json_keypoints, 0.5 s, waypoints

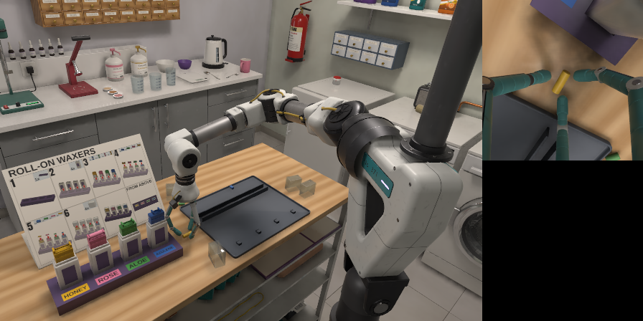R 426 -389 18, 0 0 -100, 59 -81 0, 34, tips 0 -24 200, 20 11 199, -20 11 199. Base. Camera 395 517 811, -13 -86 -49, -99 11 6
{"arm": {"points": [426.4, -389.0, 137.6, 410.4, -367.2, 17.6, 441.9, -410.4, 17.5], "thumb": [0.0, -23.7, 199.8], "index": [19.9, 11.2, 199.4], "middle": [-20.0, 11.3, 199.5]}, "base": [0.0, 0.0, 0.000]}

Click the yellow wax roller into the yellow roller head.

{"arm": {"points": [425.8, -389.3, 131.3, 409.9, -367.6, 11.4, 441.3, -410.7, 11.3], "thumb": [0.0, -23.4, 198.9], "index": [20.0, 11.2, 199.3], "middle": [-20.1, 11.3, 199.4]}, "base": [-0.1, -0.2, 0.000]}
